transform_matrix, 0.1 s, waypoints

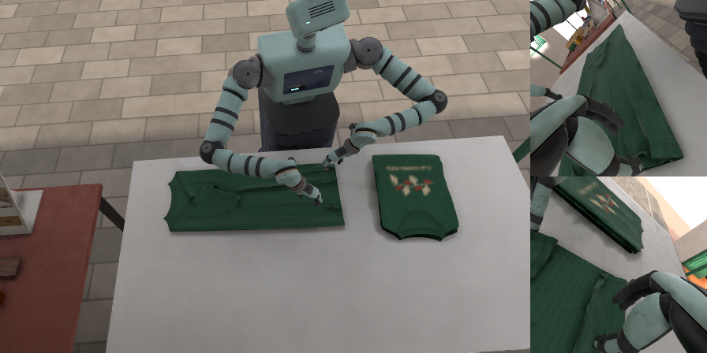R 507 -93 92, -6 -5 -100, 52 85 -7, 45, tips 13 11 105, 18 68 106, 3 68 106. L 371 46 67, -2 0 -100, -17 99 0, 44, tips 12 -11 104, 17 -67 105, 4 -68 105. Base. Camera 1053 -330 1284, -49 7 -87, 21 98 -4
right matrix: -0.855 0.516 -0.058 0.507 0.518 0.854 -0.047 -0.093 0.026 -0.070 -0.997 0.092; gripper: 0.045; thumb: 0.013 0.011 0.105; index: 0.018 0.068 0.106; middle: 0.003 0.068 0.106
left matrix: -0.986 -0.168 -0.023 0.371 -0.168 0.986 -0.002 0.046 0.023 0.002 -1.000 0.067; gripper: 0.044; thumb: 0.012 -0.011 0.104; index: 0.017 -0.067 0.105; middle: 0.004 -0.068 0.105
base: 0.000 0.000 0.000

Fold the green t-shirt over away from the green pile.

right matrix: -0.885 0.463 -0.052 0.514 0.465 0.884 -0.048 -0.077 0.023 -0.066 -0.998 0.089; thumb: 0.013 0.010 0.105
left matrix: -0.993 -0.117 -0.026 0.372 -0.117 0.993 -0.010 0.046 0.027 -0.007 -1.000 0.067; index: 0.017 -0.068 0.105
